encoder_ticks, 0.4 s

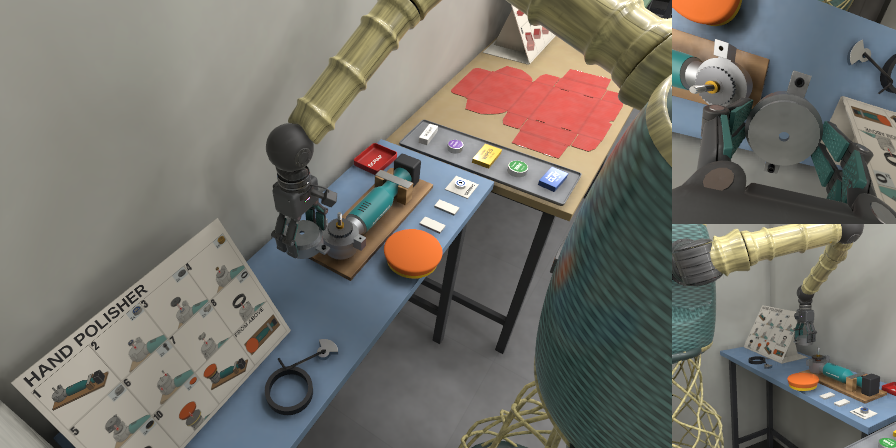R joints 107 21 52 105 100 56 -105, 685 -6 160, -1 -1 -100, 0 100 -1, 85. Torso joints 804. Base. Camera 161 527 929, 44 -55 -71, -80 -59 -4
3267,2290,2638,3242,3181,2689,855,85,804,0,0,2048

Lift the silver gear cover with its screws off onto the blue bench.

3201,2244,2617,3195,3134,2645,885,76,804,0,0,2048
